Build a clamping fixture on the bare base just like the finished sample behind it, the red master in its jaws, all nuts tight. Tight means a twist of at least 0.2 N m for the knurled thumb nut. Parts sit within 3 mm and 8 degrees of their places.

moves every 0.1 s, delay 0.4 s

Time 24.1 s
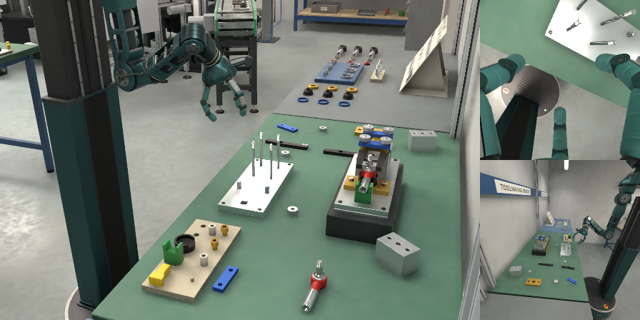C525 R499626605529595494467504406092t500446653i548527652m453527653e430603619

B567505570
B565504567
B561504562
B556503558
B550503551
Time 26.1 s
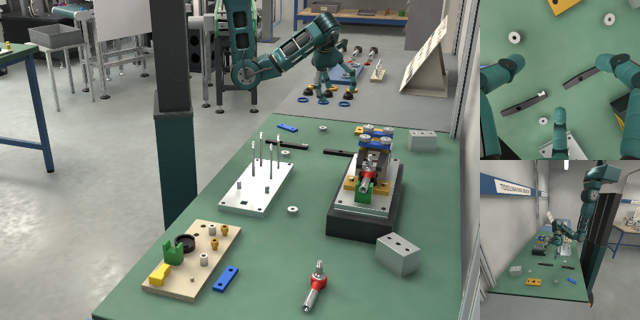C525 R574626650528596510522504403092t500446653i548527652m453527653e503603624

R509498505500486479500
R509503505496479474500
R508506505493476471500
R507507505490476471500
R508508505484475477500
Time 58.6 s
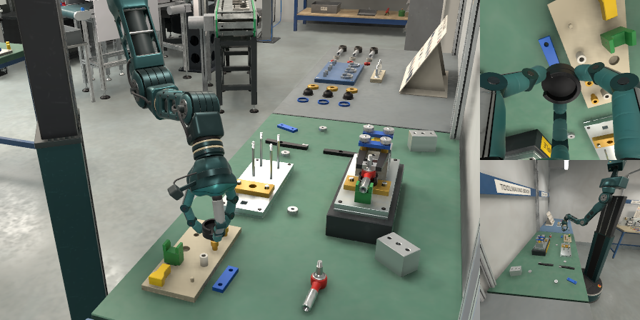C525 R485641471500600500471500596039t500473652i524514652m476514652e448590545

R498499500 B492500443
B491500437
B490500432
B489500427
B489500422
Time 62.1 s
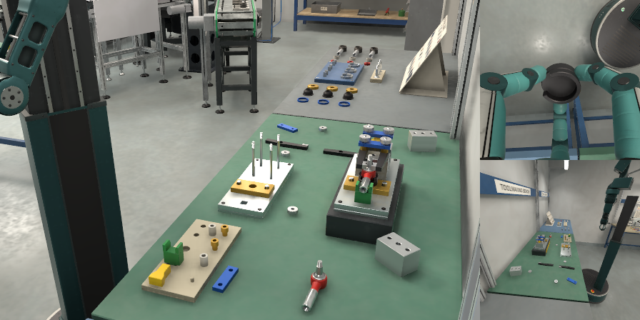C525 R303641480500600500583500556039t500473652i524514652m476514652e363590537

R509490501500499500500i467482479m533483480
R520484502i467482479m533483480
R536486502500499500500i467482479m533483480
R549493503500499500500i467482479m533483480
R555498503i467482479m533483480
R556501503500499499500i467482479m533483480
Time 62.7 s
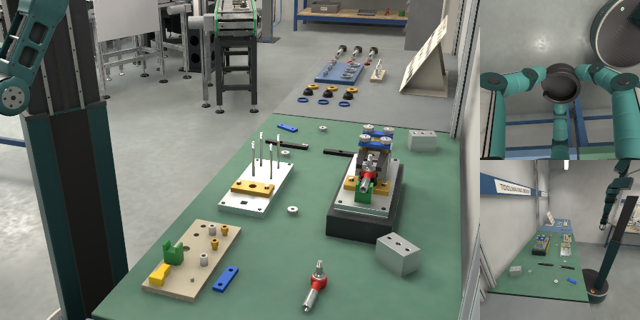C525 R306638480500600500582500557039t500473652i524514652m476514652e366592539

R555503503i467482479m533483480
R554504503i467482479m533483480
R554503503501499499500i467482479m533483480
R554503503i467482479m533483480
R554503504i467482479m533483480
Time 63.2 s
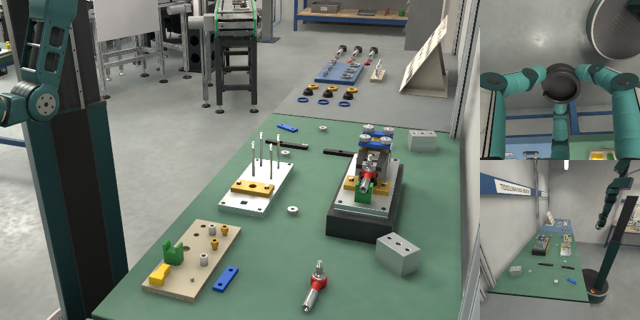C525 R333636482500600499581501559039t500473652i524514652m476514652e382599547

R554503504500499499500i467482479m533483480
R554503504500498499500i467482479m533483480
R554503506500498499500i467482479m533483480
R554503508500498499500i467482479m533483480
R553502510501498499500i467482479m533483480
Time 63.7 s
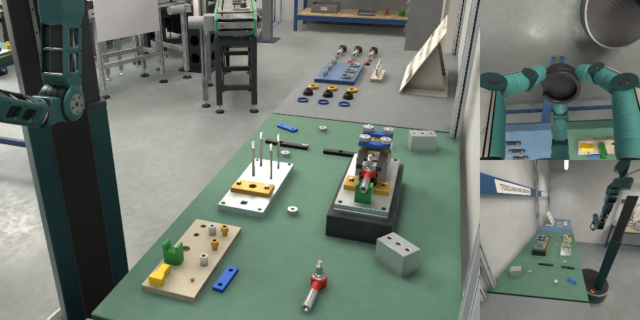C525 R363638484500600500580500559039t500473652i524514652m476514652e392602556

R553502512501497499500i467482479m533483480
R553503513500497499500i467482479m533483480
R552503516499497499500i467482479m533483480
R551503518499496498500i467482479m533483480
R550503520498496498500i467482479m533483480
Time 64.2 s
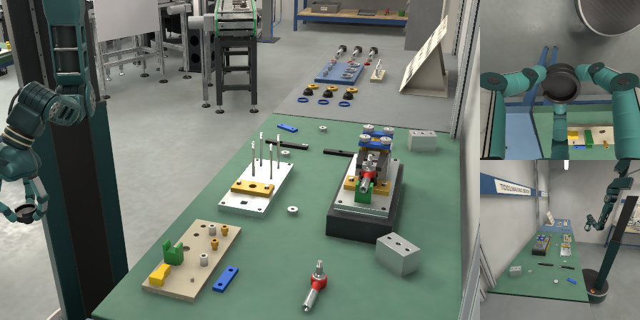C525 R392640489500600500578500562039t500473652i524514652m476514652e397603562

R549503521498496497500i467482479m533483480
R549503523498495497500i467482479m533483480
R548503525497495496500i467482479m533483480
R547503527497495495500i467482479m533483480
R546503528498495495500i467482479m533483480
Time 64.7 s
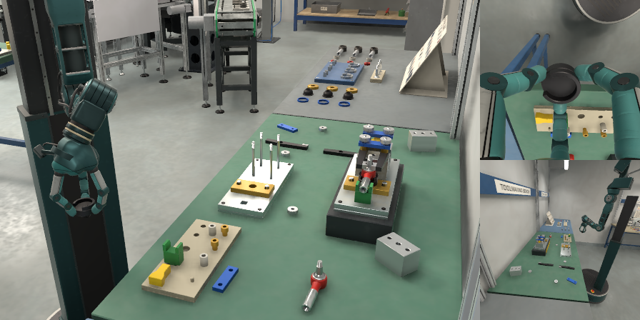C525 R420642498502600496574501568039t500473652i524514652m476514652e398603566

R546502530498495495500i467482479m533483480
R545502531499495495500i467482479m533483480
R544503531500494495500i467482479m533483480
R544503532501494495500i467482479m533483480
R545502532501495496500i467482479m533483480
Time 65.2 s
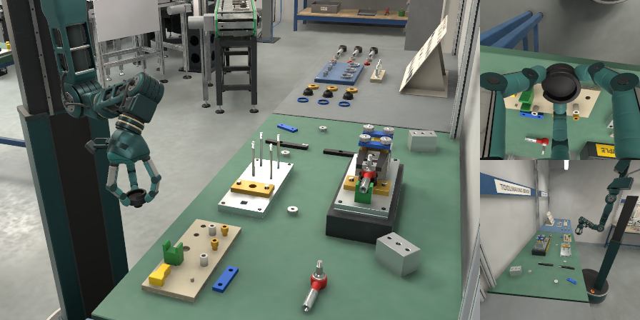C525 R446643513509599491567501574039t500473652i524514652m476514652e400603568

R544502532502496497500i467482479m533483480
R545502532502496497500i467482479m533483480
R544502531503496498500i467482479m533483480
R543502531503496500500i467482479m533483480
R542502530503497502500i467482479m533483480
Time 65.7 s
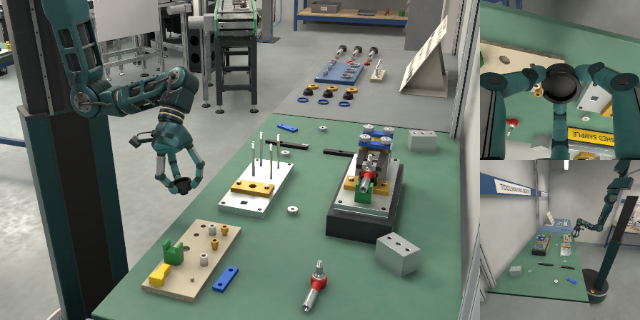C525 R469645531517598491560497580039t500473652i524514652m476514652e410602567

R539502528503497506500i467482479m533483480
R536503525504497509500i467482479m533483480
R535509524503497509500i467482479m533483480
R533514522502497507500i467482479m533483480
R521516515501498504500i467482479m533483480
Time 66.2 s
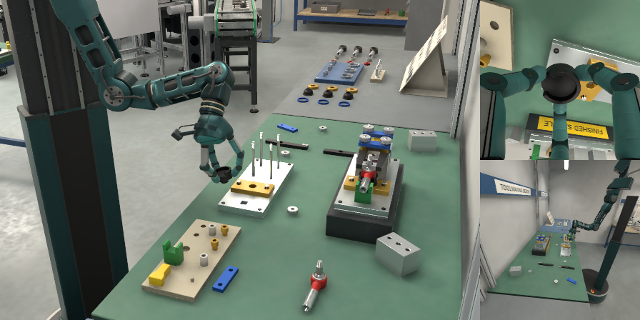C525 R493647548516599496555494583039t500473652i524514652m476514652e430596569

R508516507i467482479m533483480
R499511502i467482479m533483480
R498503500i467482479m533483480
Ri467482479m533483480
Ri467482479m533483480
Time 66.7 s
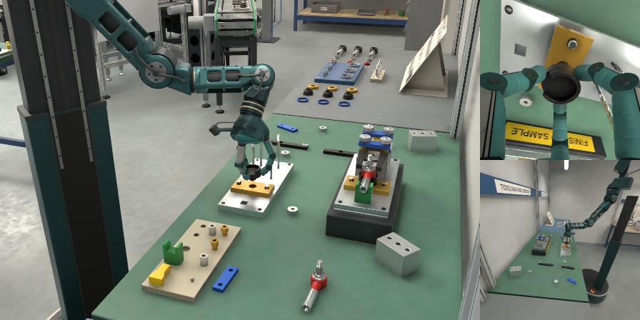C525 R508654559503600500552498586039t500473652i524514652m476514652e450584572

Ri467482479m533483480
R501503500500500501500i467482479m533483480
R501508499i467482479m533483480
R500506499i467482479m533483480
Ri467482479m532483480
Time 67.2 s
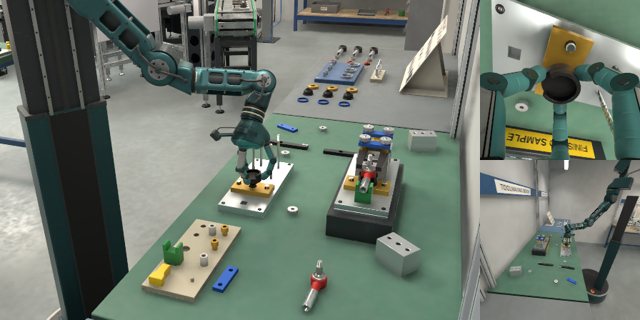C525 R508656559504600500551498586039t500473652i524514652m476514652e450584572

Ri467483479m533483480
Ri467483479m533483480
Ri467482479m532483480
R499501500499499501500i467483479m532483480
R499498500i467482479m532483480
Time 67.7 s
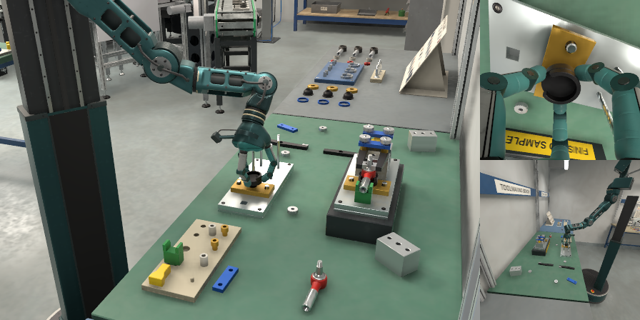C525 R508658559503600500551498586039t500473652i524514652m476514652e452582572

R499500500i467483479m533483480
R500503500i467483479m533483480
R500503500i467482479m532483480
Ri467482479m532483480
Ri467482479m532483480
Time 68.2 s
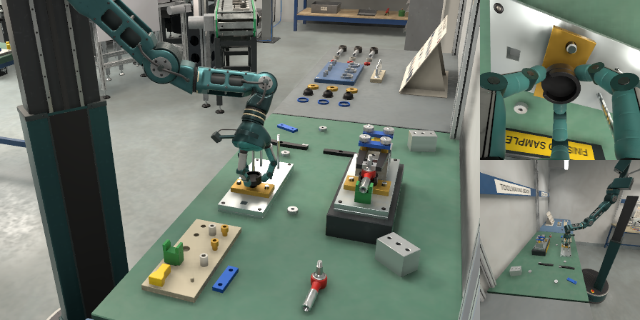C525 R508657559502600500551499586039t500473652i524514652m476514652e451583572

Ri467482479m532483480
Ri467482479m532483480
R500503500i467482479m532483480
R500506500i467482479m532483480
R500505500i467482479m532483480
Ri467482479m532483480
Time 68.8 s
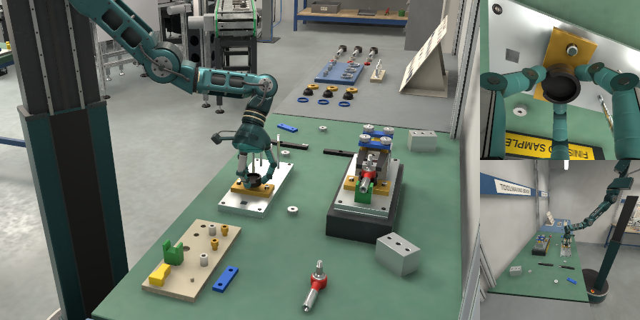C525 R508659559502600500551499586039t500473652i524514652m476514652e452582573

Ri467482479m532483480
Ri467482479m532483480
R500502500t500521490i471485483m528485484
Rt500509497i487493495m513493495
Rt500499500i500500501m500500501
Rt500499500i501500500m499500500
Rt500499500i501501500m499501499
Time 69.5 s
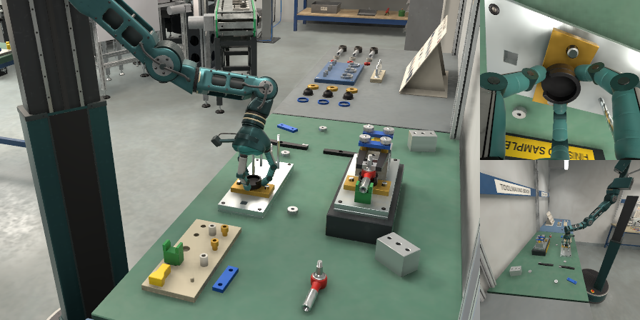C525 R508660559502600500551499586039t500473652i524514652m476514652e453581573

Rt500498500i502501500m499501499
Rt500496500i504502501m497502500
Ri504502501
Ri504503501m498501500
Ri505503501
R499501500
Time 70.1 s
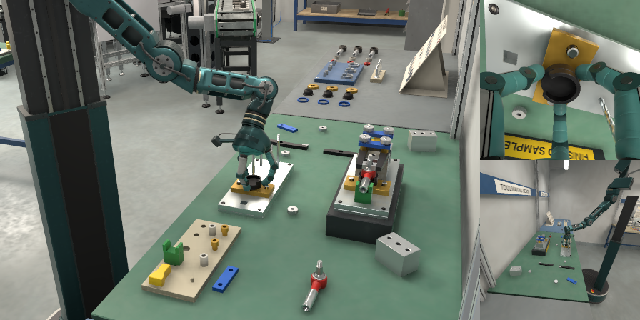C525 R508660559502600500551499586045t500469652i526515652m473516652e453581573

R500495500i505503501
R500488500
R500483500i501500500
R499483500t500499500i499499500
R499488500
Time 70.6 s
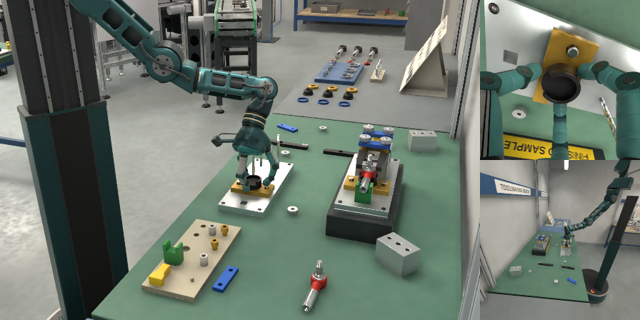C525 R508660559502600500551499586051t500467652i530518652m471517652e452582572

Rm499500500
hold
hold
R497491493500501500500t500501500i499499500m501500500
R491483484500502499500t500503499i496498499m503498499
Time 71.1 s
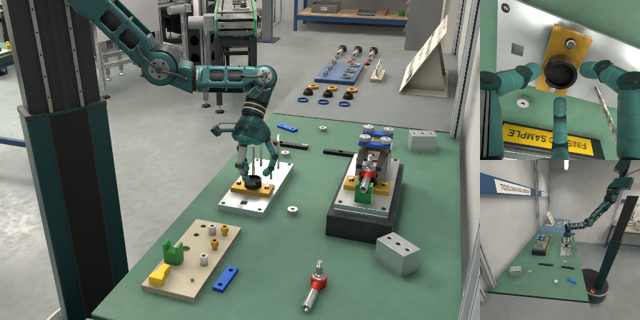C525 R507653559502600500551499586052t500466652i531518652m471517652e450584572

R483483472500501498500t500510497i488493496m512493496
R476489461499500498500t500502500i497498500m503498500
R473494456499498499500t500508498i490494497m509495497
R474497455500496501500t500495502i506503502m494503502
R475498455500495503500
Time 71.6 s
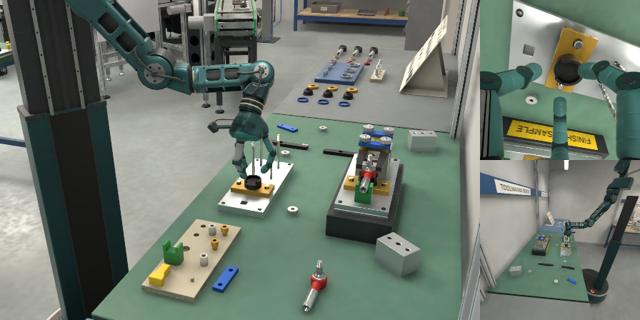C525 R504648552504600499552498585043t500470651i526515651m474515651e445588569

R475499455500494503500
R474499455500493502500m497502501
R473498455500493502500
R473498456499493501500
R474499456499493501500
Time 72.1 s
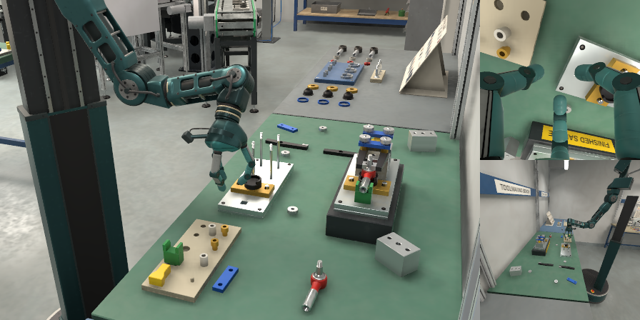C525 R490646528502600500546499589047t500468652i527516652m473516652e433594561

R474499456499495501500
R474499456500496500500
R474502456
R475506458
R482514469499501500500
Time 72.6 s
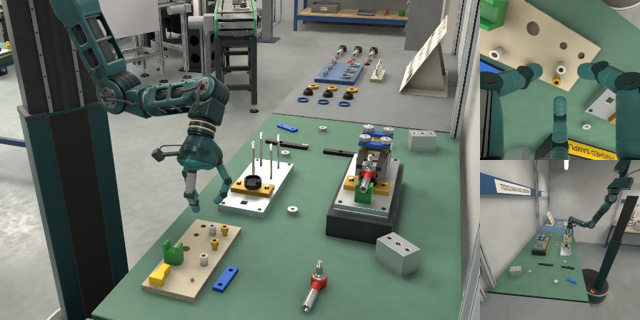C525 R476645503500600500534500594048t500467652i528516652m472516652e426596553

R490518482499502500500
R496513494
R499505499
hold
hold
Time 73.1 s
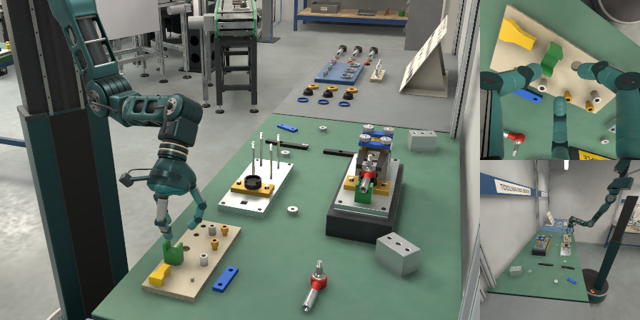C525 R465650484500600501533499594048t500467652i528516652m472516652e423595545

R500506500
R499513500499500500500
R499516500
R500517500
R500515500
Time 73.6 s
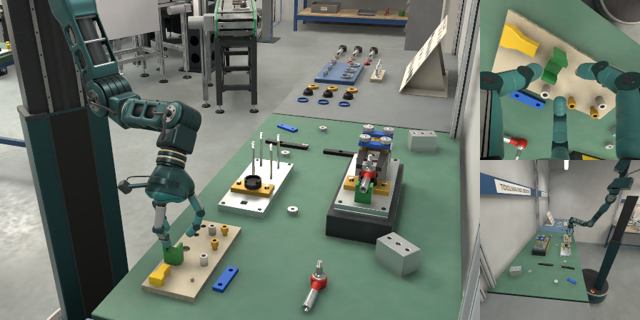C525 R465652484500600500534500594048t500467652i528516652m472516652e423595545

R500512500
R500507500
hold
hold
Rt500503500i498499500m502499500
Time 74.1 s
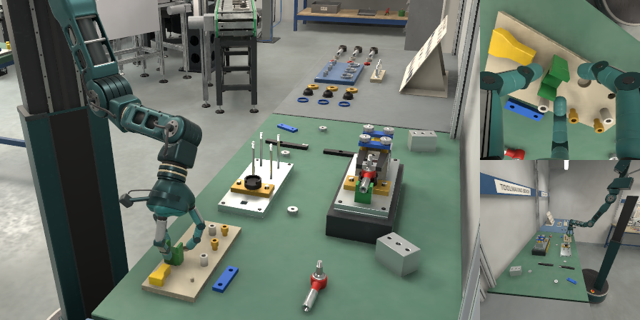C525 R465661484500600500534500594048t500467652i528516652m472516652e423595545

Rt500505500i496498500m504498500
Rt500505500
Rt500505500i496498500m504498500
Rt500505500i496498500m504498500
Rt500505500i496498500m504498500
Rt500505500i496498500m504498500
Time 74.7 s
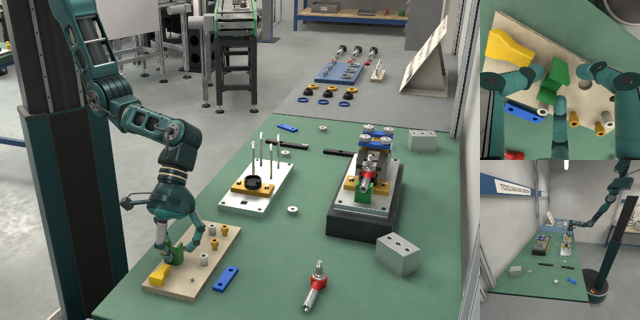C525 R465661484500600499534501594041t500472652i525515652m475514652e423595545

Rt500501500i496498500m501499500
Rt500503499i497499499m503498499
Rt500508496i492495496m509495496
Rt500513494i486492493m515491493
Rt500514494i485491493m515491493
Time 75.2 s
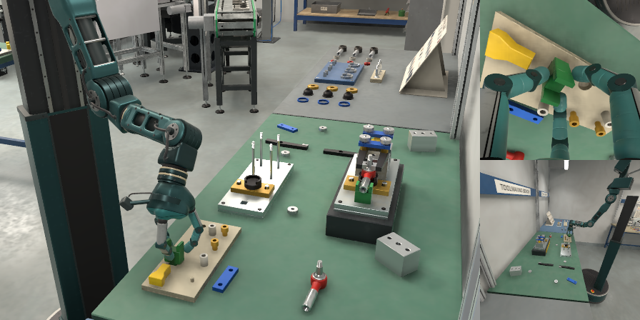C525 R465661484500600499534501594032t500477653i521512653m478513653e423595545

Rt500515494i487492494m511493495
Rt500515494i489493494m508495496
Ri492494495m507495496
Ri493494495m506495496
Ri493494496m506494496
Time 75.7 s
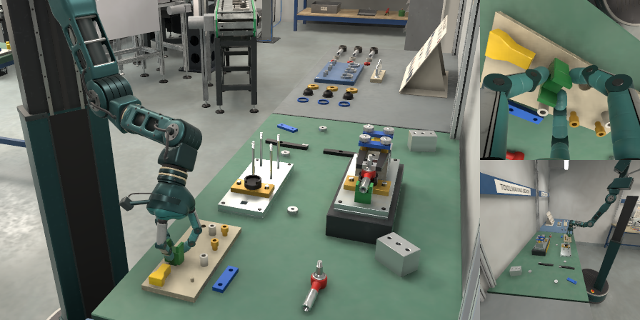C525 R465661484500600499534501594024t500476653i516509651m485509650e423595545

R500498500i493493496m506494496
R500490501i494493496m505494497
R502480503500499500500t500516493i494492496m505493497
R508472513500498500500i494492496m505493497
R515470524500498500500i494492496m505493497
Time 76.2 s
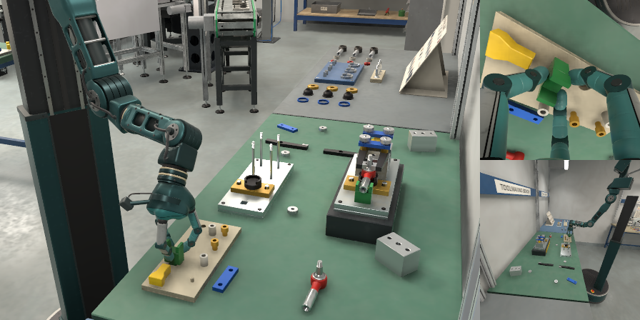C525 R465661484500600499534501594024t500476653i516509650m485509650e423595545

R522479534500498500500i495491497m504492497
R526490540i495491497m504492497
R527497543i495491497m504492497
R528499543501502500500i495490496m504492497
R527500543501503500500i496490496m503492497
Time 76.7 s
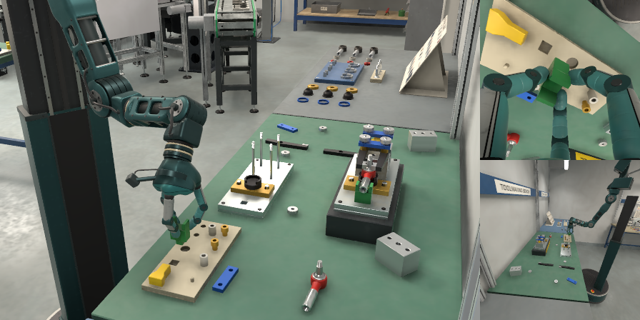C525 R471648493501600499531501595024t500476653i516509650m485509650e423596550

R527500542500503500500i496490496m503492497
R527500542500503499500i496490496m503492497
R528500543i497490497m502491498
R527501543501501500500i497490497m502491498
R527503542t500517492i497490497m502491498
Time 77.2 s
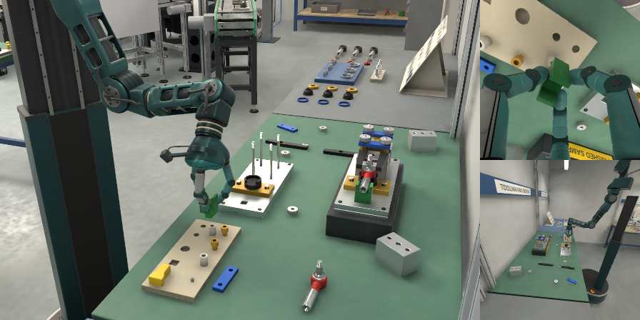C525 R485648517500600498534501594024t500476653i516509650m485509650e429595558

R524510538500498499500i497490497m502491498
R520516531500497499500i497490497m501491497
R511517518i497490497m501491497
R504514506501499500500i497490497m501491497
R500509501i497490497m501491498
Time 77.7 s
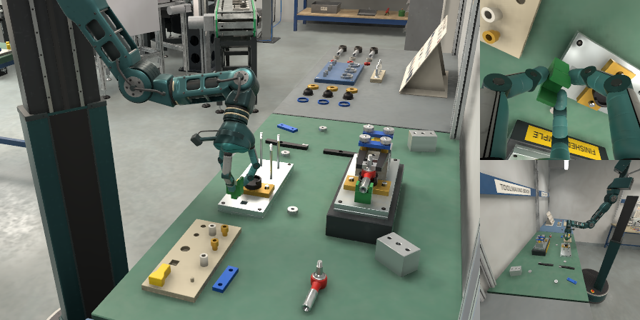C525 R499650540501600498535501594024t500476653i516509650m484509650e439591565

R500503499i497490497m501491498
Ri497490497m501491498
Ri497490497m501491498
Rt500517492i497490497m501491498
R499503500i497490497m501491498
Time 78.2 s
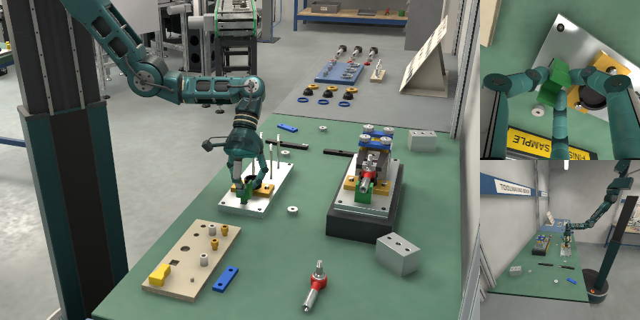C525 R502656545501600499533501594024t500476653i516509650m484509650e442589567

R499506500i497490497m501491498
R499505500i497490497m501491498
R500502500499500500500i497490497m501491498
Ri497490497m501491498
R500499501500500500500i497490497m501491498
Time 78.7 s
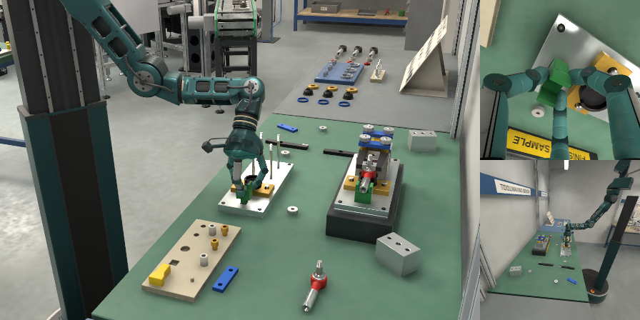C525 R502658545501600499533501594024t500476653i516509650m484509650e442589567

R500499500i497490497m501491498
R500501500i497490497m501491498
R500505500i497490497m501491498
R500508500i497490497m501491498
R500506500i497490497m501491498
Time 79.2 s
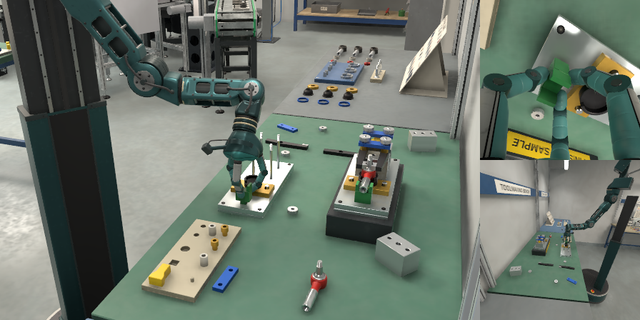C525 R502658545501600498533501594024t500476653i516509650m484509650e442589567

Ri497490497m501491498
Ri497490497m501491498
Ri497490497m501491498
Ri497490497m501491498
Ri497490497m501491498
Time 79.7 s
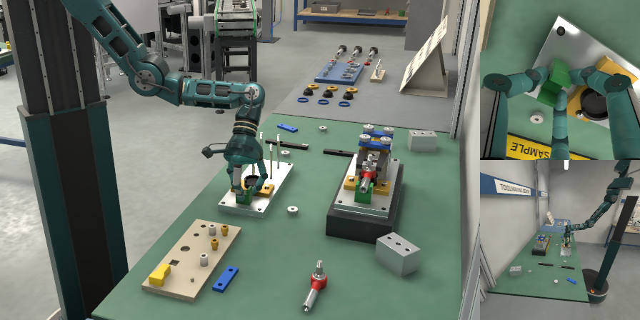C525 R502660545501600498533501594024t500476653i516509650m484509650e443589567

Rt500509496i498495498m501496499
Rt500501500i499500500m501500500
Rt500499500i501500500m499501500
Rt500499500i502501500m498501500
Rt500499499i502501500m497501500
Rt500498499i503502500m497502500
Rt500495499i508505501m492505501
Rt500495500i509505502m492505502
Rt500497500i506504502
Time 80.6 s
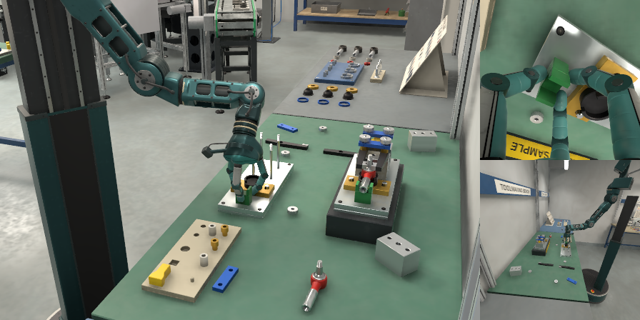C525 R502660545501600498533501594028t500473653i518510650m483510650e443589567

hold
R500495500
R500487500
R500481500
R500479500
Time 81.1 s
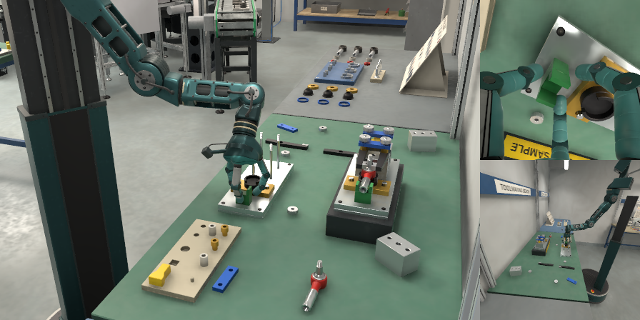C525 R502660545501600498533501594045t500468652i526515652m474515652e443589567

R500484500
hold
R500499500
hold
hold
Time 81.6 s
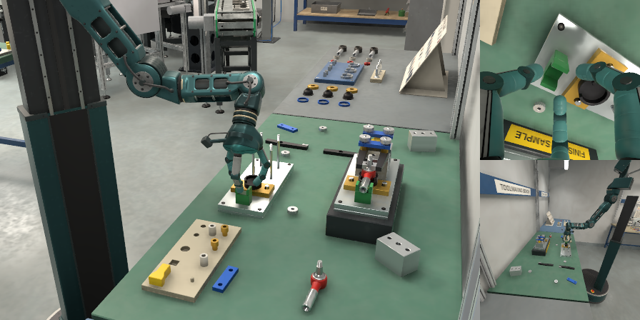C525 R502652545501600498533501594045t500468652i527515652m474515652e442590567

R499486500499500496500t500501500i498499499m501499500
R499471500498500492500t500505498i492496497m506496498
R498460500497500487500t500501500i498499500m501499500
R498456501497500484500t500506499i493496498m507496498
R498459500497500486500t500499501i504502501m497502501
R499466500498500490500t500498501i504502501
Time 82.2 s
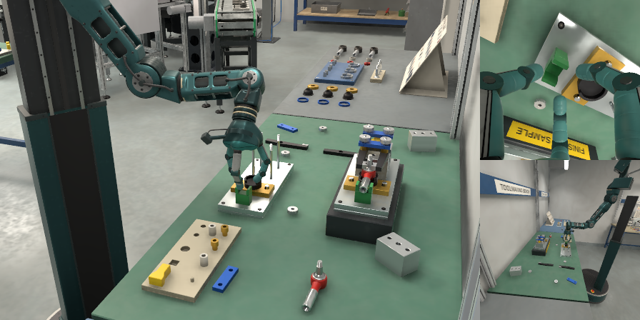C525 R502647545505600497533501594044t500469652i526515652m474515652e438592568

R500481500499500494500m495503502
R500494500
hold
hold
B500500501
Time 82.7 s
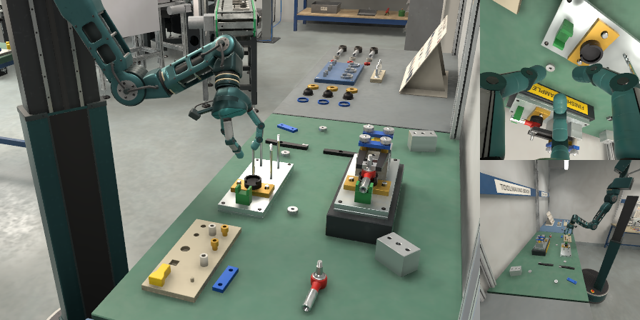C525 R502627545529596493533497594042t500470652i525514652m475515652e430596569

B500500511
B500500527
R501500501 B500500538
B500500538
B500500525
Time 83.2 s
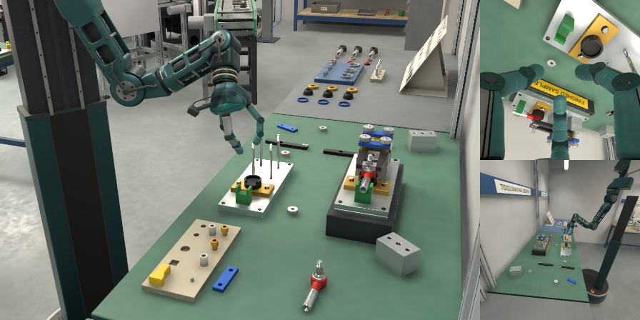C525 R503626547529596494531497595043t500470652i526515652m474515653e430596569

B503500510
R499500498 B511500507
B524500516
B536501526
R505502497 B546501534
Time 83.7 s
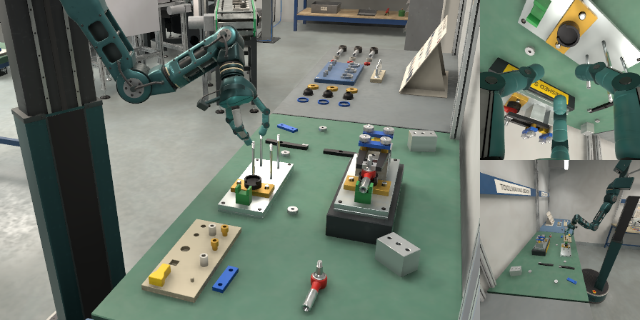C525 R507626559529596496522497598043t500470652i526515652m474515653e433596574

B555502540
R502501500500499501500 B561503545
B564503547
R500500500500500500500 B564503545
B561503544
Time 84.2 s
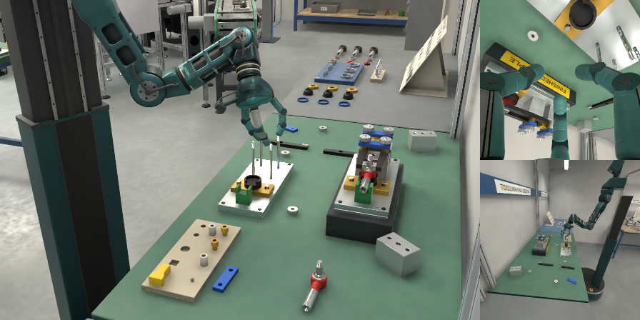C525 R523626556530595499512497599043t500470652i526515652m474515653e448596564

B557502541
B550502535
B541501529
B529501521
B517501512
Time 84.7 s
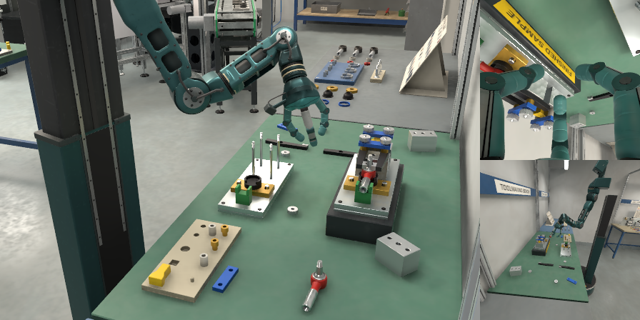C525 R550627556529596504494497600043t500470652i526515652m474515653e475596552

R496498501
hold
hold
hold
hold
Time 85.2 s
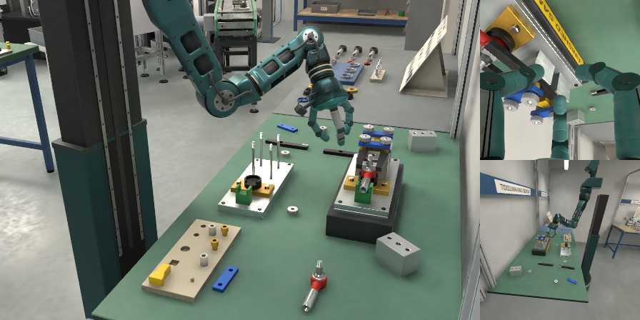C525 R562627558528596506487497599043t500470652i526515652m474515653e486596548

hold
hold
hold
R497492492500501500500 B500500500
R495487481500501501500
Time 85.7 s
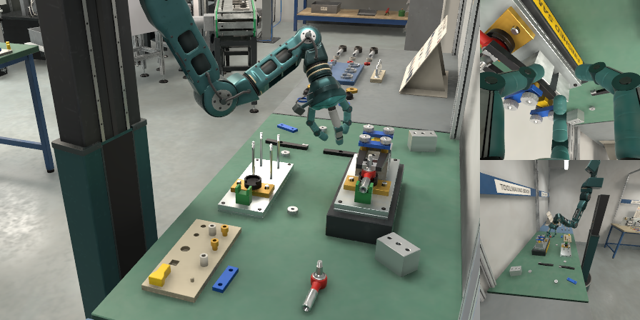C525 R561627558529596506488497599043t500470652i526515652m474515653e486596548

R492493467500499502500
R490502455499497503500
R489508450498495504500
R488511451497493504500
R488512452496491504500
